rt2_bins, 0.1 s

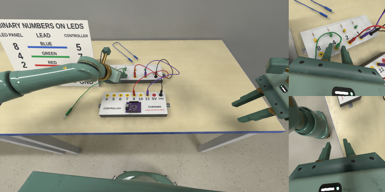R 367 -262 184, 0 35 -94, 100 0 0, 40. L 603 156 58, 62 -34 -71, -48 -88 0, 28. Base. Head 5 56. Camera 193 6 485, 56 5 -83, 9 -100 0

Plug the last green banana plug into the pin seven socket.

0 128 128 128 128 128 128 162 125 129 132 128 128 128 190 128 128 128 128 128
